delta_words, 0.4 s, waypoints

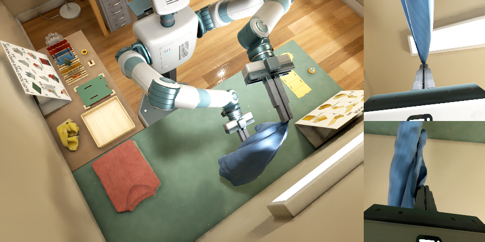R 318 1071 261, 42 40 -81, 89 0 46, 3. L 283 604 242, 27 10 -96, 96 0 27, 3. Base. Camera 1452, 1 94 35, 100 -1 0

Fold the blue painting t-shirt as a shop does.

R left 14 up 5 away 11 tipaway 0 open 2 L right 7 down 1 away 5 tipaway 0 open 3 B500500500
